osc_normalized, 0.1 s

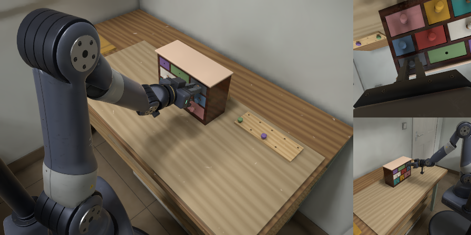R 533 204 170, 92 20 -34, -22 98 0, 17. Base. Camera 116 -354 747, 37 59 -72, 85 -52 1

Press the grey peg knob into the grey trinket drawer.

[0.001, 0.002, 0.000, 0.000, 0.000, 0.000, 0.38, 0.000, 0.000, 0.000]
